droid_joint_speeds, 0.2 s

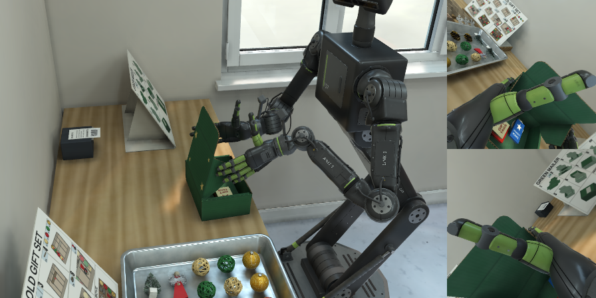R joints 23 15 -59 113 -43 -64 154, 503 35 993, 70 71 -9, 70 -71 -7, 96, tips 122 2 32, 26 141 99, 8 144 111, -18 144 98, -38 122 86. L joints 12 40 -35 137 -1 -64 135, 460 113 992, 57 -76 -31, -72 -65 24, 96, tips 122 -1 32, 26 -142 99, 7 -146 109, -18 -145 97, -38 -123 85. Torso joints 441. Base. Camera 802 1416 1791, -20 -84 -51, -98 22 2

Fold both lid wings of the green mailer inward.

[-0.16, -0.03, 0.05, 0.01, -0.15, 0.07, -0.02, 0.00, 0.000, 0.000, 0.000, 0.000, 0.000, 0.000, 0.000, 0.000, 0.000, 0.000, 0.000, 0.000, -0.003, -0.004, 0.006, -0.12, 0.01, -0.01, 0.01, -0.11, 0.07, 0.04, 0.00, 0.000, 0.000, 0.000, 0.000, 0.000, 0.000, 0.000, 0.000, 0.000, 0.000, 0.000, 0.000, 0.000, 0.000, 0.000, 0.004, 0.000, 0.000, 0.00]
